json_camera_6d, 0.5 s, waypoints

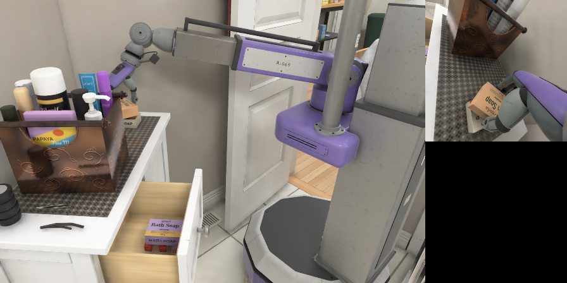R -287 -110 969, 2 86 51, -75 35 -56, 55, tips 16 9 123, 21 79 123, 4 79 123, -12 79 120, -27 77 107. Camera 1245, 0 -87 -49
{"arm": {"position": [-0.287, -0.110, 0.969], "rotation": [0.659, 0.369, -0.655, -0.752, 0.349, -0.560], "gripper": 0.055, "thumb": [0.016, 0.009, 0.123], "index": [0.021, 0.079, 0.123], "middle": [0.004, 0.079, 0.123], "ring": [-0.012, 0.079, 0.120], "little": [-0.027, 0.077, 0.107]}}

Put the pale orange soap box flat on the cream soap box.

{"arm": {"position": [-0.289, -0.103, 0.978], "rotation": [0.659, 0.369, -0.655, -0.751, 0.350, -0.559], "gripper": 0.041, "thumb": [0.013, 0.018, 0.121], "index": [0.021, 0.071, 0.122], "middle": [0.004, 0.075, 0.122], "ring": [-0.012, 0.076, 0.119], "little": [-0.027, 0.076, 0.107]}}
